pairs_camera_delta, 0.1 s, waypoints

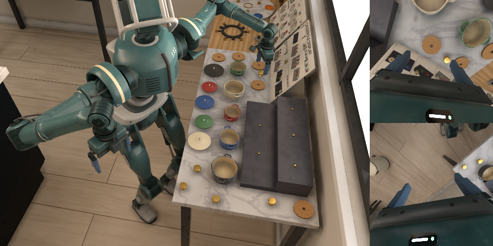R -233 112 1052, -1 66 75, 68 -55 49, 110. L 403 -298 1697, -1 66 75, -17 -74 65, 100. Base. Camera 1216, 1 -66 -75

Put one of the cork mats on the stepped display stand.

L: position x=+0 y=+4 z=+6 | base forward=+0 left=+0 turn_left=+0.0
